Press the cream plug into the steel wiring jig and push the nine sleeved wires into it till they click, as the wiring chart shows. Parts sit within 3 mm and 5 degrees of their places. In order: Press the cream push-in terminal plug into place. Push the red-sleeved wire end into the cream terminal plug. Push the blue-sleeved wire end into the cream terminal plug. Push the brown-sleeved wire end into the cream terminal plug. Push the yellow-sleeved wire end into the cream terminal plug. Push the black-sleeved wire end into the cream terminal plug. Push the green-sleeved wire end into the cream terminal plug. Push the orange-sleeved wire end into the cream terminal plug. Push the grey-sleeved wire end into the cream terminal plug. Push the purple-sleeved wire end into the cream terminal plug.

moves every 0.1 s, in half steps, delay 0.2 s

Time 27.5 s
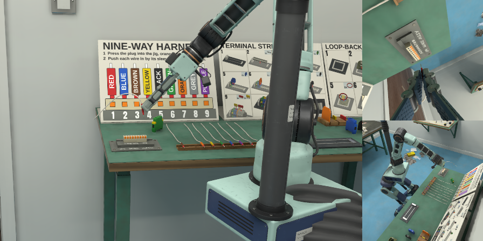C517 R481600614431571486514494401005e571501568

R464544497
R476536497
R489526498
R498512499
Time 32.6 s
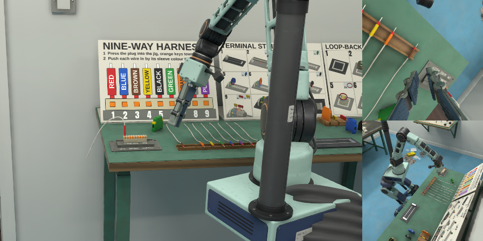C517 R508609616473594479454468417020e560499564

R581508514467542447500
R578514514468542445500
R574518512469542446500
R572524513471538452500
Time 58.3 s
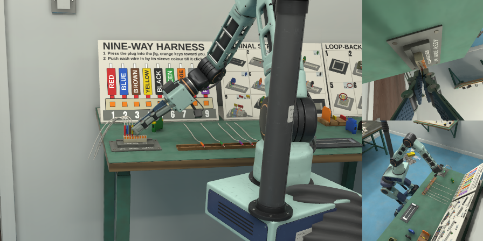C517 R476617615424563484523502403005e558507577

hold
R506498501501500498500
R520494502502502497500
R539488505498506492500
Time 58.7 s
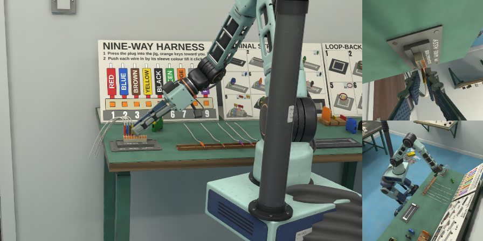C517 R476616615424563484523502403015e558507576

R564484506490516482500
R579480508481526470500
R584480508475532459500
R585484509471536452505
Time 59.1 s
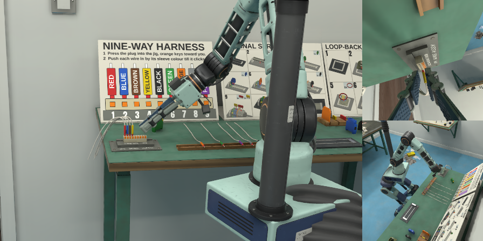C517 R487614617430570487514496401015e559501568

R589488512469538451500
R593490512469540451500
R597492514471540452500
R600494516470538449500
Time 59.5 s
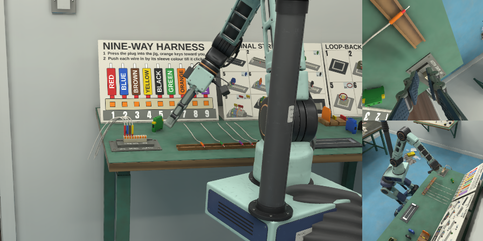C517 R506610618452587486482475405020e557497560

R598498515470538449500
R597504514469538451500
R598506515469540451500
R596510518472538450500
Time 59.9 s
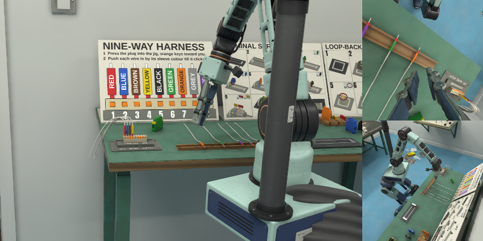C517 R530609621483595473441469425020e554500564

R593510516472538450500
R588512516469538451500
R584516516469538451500
R579524513473534456500
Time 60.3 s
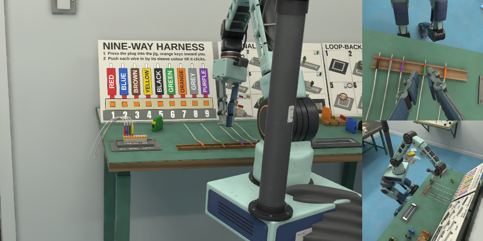C517 R548610624503590457416479449020e550509578

R574530509480528464500
R565534509487518476500
R547538507
R526536504
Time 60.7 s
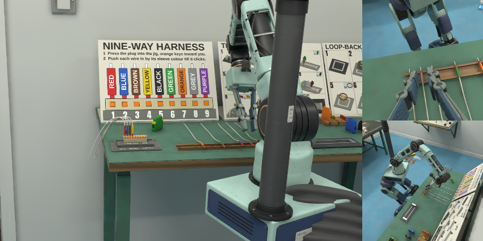C517 R564615627515578439404498473020e549523592

R512530500500500500500
R502522501
hold
hold
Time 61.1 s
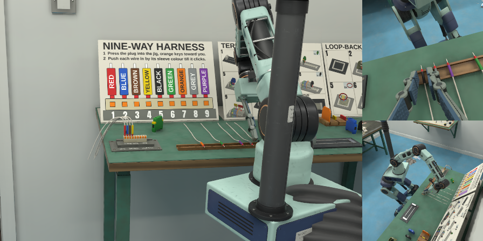C517 R569622627516576437403500475020e550527595

R500500500
hold
R500500500500500500480
hold
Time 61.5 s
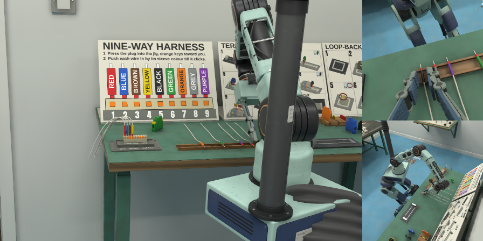C517 R569623627516576437403500475020e549527595

hold
hold
hold
hold
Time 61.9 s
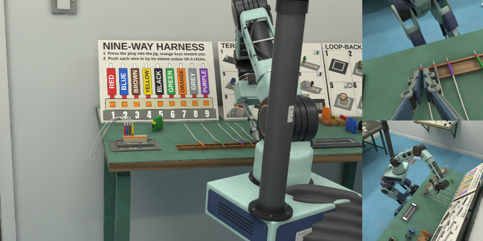C517 R569623627516576437403500475005e549527595

R500492500
R500474500
R489454498504494505500
R470434496510486518500
R450428491519476530500
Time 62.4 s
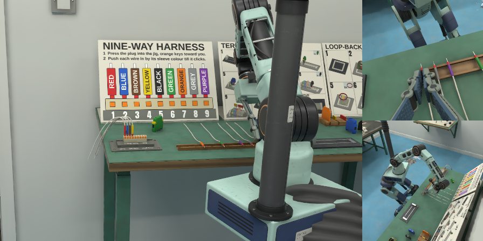C517 R568618627516577439404499473005e550523592

R436434487525466541500
R426446488528460547500
R418456488528460550500
R412462487529460553500
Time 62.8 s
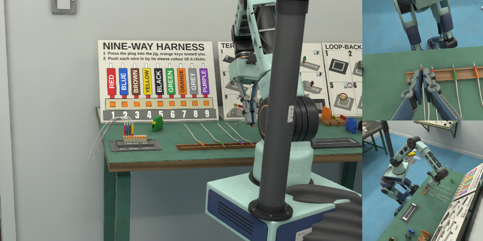C517 R557605625508588454413483453005e553507575

R404466484530462551500
R399472486530460551500
R397480485528460550500
R397488485528460550500
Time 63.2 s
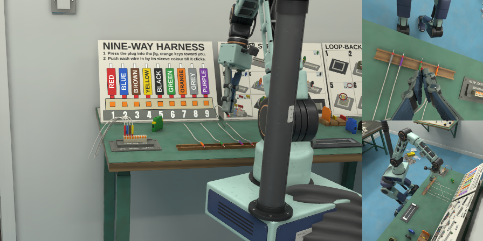C517 R535597622481595476446469422005e558497559

R395496484530460551500
R399504486530460551500
R403510486529460553500
R407518488529460553500
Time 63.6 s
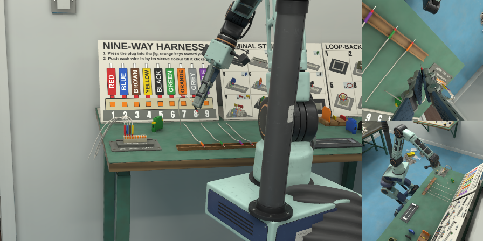C517 R515595619456589486479474406005e560495553

R407524491528462550500
R409530492525468543500e489524554
R414536492517478529500
R427540493509490517500
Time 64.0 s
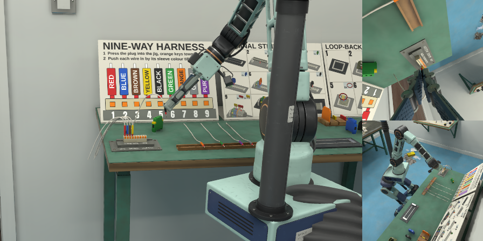C517 R494599617431571486514494401005e560498561

R442542495503496507500
R461540495
R479532497
R492522498
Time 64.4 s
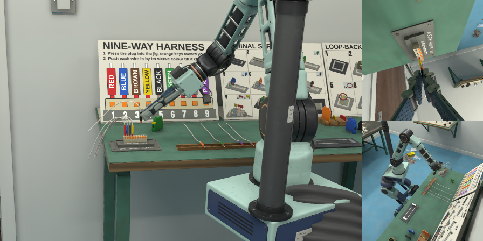C517 R480608616425564484523502403005e556503570

hold
hold
hold
hold
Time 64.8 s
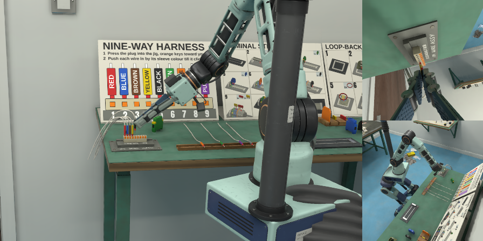C517 R478612615425564484522502403005e555504571

hold
hold
R499504502
R501510503
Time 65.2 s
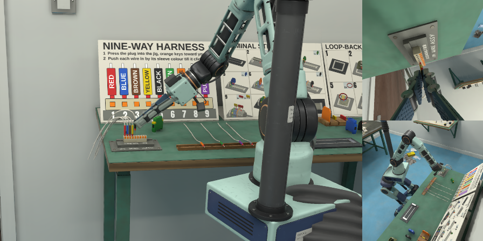C517 R478612615425564484522502403005e555504571

R501514503
R501518503
R499520502
R499522502
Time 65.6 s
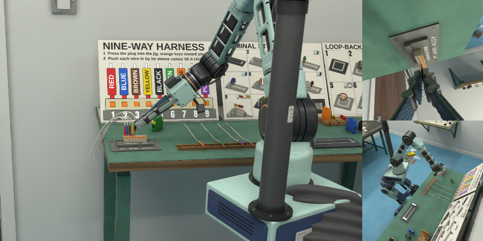C517 R478614616425564484522502403005e555505573

R499518502
hold
R500508500501502498500
hold
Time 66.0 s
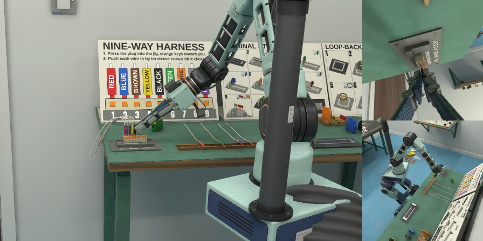C517 R478616616424563484523502403005e555506575

hold
R499502502500500500500
hold
hold
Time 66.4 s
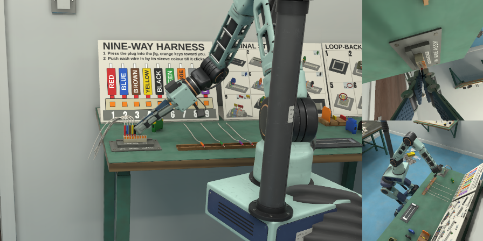C517 R478616616424563485522503402005e555506575

hold
R500500500500500500500
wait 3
R500500500500500500514
R500500500500500500509
hold
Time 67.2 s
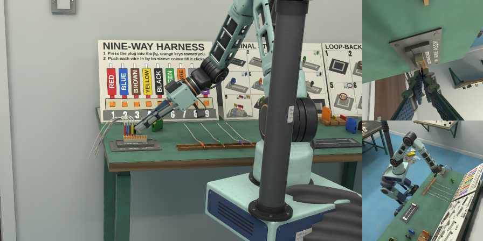C517 R478616616424563484522502403005e555506575

hold
hold
R510498503499500497500
R525492506500502496500
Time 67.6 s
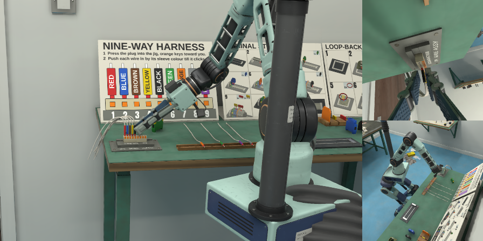C517 R478616616424563484522502403015e555506575

R545484506494510487500
R562478505483524471500
R566478503474534458500
R563484501471538452505
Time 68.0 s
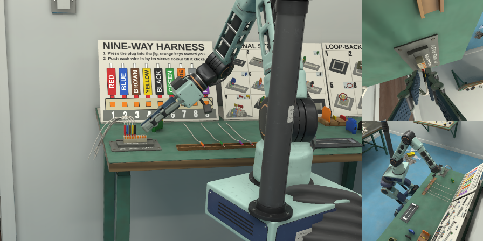C517 R487613617430570487513494401015e556502568

R563488503470540449500
R565492504468542448500
R566492503468542448500
R564496502468540448500
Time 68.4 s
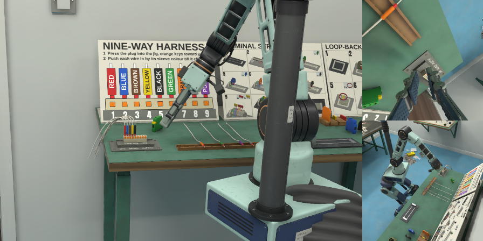C517 R501610617455588486478473406020e553498559

R565498504468540448500
R564500506468542448500
R563504508468542448500
R560508508468540448500
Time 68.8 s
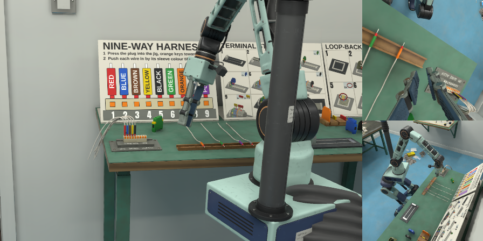C517 R515609617483595473440468426020e548500562

R558510509468540448500
R555512510468540448500
R553520509471540452500
R555530510472538453500
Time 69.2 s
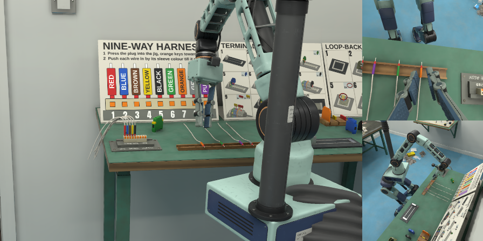C517 R529611619509586450410485459020e539510575

R550538507478526466500
R537546504489512484500
R523542500
R510532499501500498500
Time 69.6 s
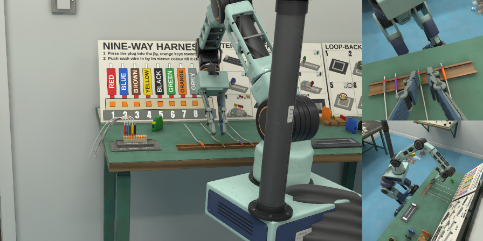C517 R538618620516576437403499475020e535523587

R500520500
hold
hold
R500500500500500500480
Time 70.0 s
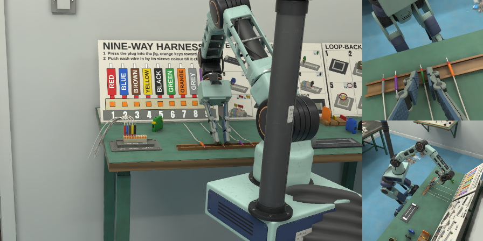C517 R539623620516576437403500475020e535525589

hold
hold
hold
hold
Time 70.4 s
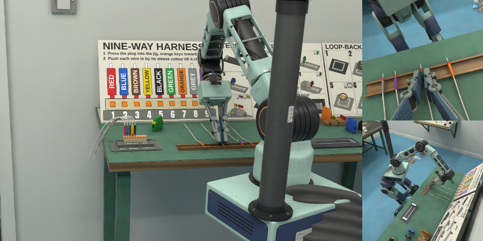C517 R539623620516576437403500475005e535525589

R500490500
R500472500
R491450499506494509500
R476434497511484521500
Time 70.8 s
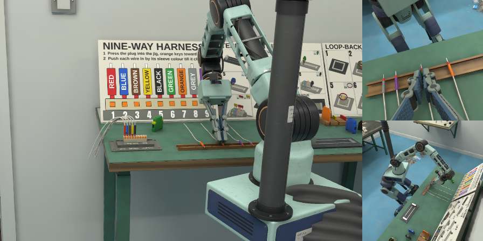C517 R539619620516577438403500475005e535524588

R464430494518474532500e519434437
R456438495525466541500
R452450494528462547500
R448458497529460548500
